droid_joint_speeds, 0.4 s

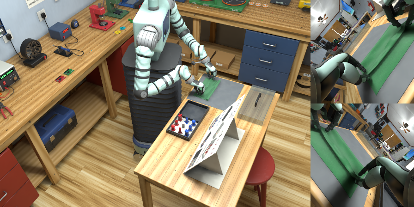R joints -8 28 -37 127 7 -87 78, 324 -175 25, 13 -1 -99, 98 -11 13, 3, tips 13 28 104, 13 50 105, 5 37 58. L joints 20 19 -53 107 22 -76 58, 379 -6 24, 11 -6 -99, -87 48 -12, 3, tips 13 -28 104, 14 -51 106, 5 -37 58. Torso joints 351. Base. Camera 451 -1616 1320, -21 69 -69, 97 23 -6

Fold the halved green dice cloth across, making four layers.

[0.11, -0.11, 0.17, -0.07, 0.48, -0.30, -0.12, 0.80, 0.000, -0.003, 0.000, 0.001, -0.001, 0.000, 0.000, 0.001, 0.006, 0.12, -0.11, 0.08, -0.15, 0.36, -0.30, -0.03, 0.81, 0.000, 0.004, 0.000, 0.000, 0.000, 0.000, 0.000, -0.001, 0.006, 0.000, 0.000, 0.000, 0.000]
